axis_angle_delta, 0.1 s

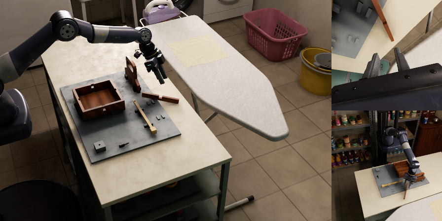R 771 -66 139, 29 -31 -91, 66 75 -5, 36. Base. Camera 175 -1435 1198, 31 70 -64, 91 -42 -2

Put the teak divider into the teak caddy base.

position: 1.6 -0.2 -1.8; rotation: -0.37 0.11 0.92 5.6
base: 0.0 0.0 0.0
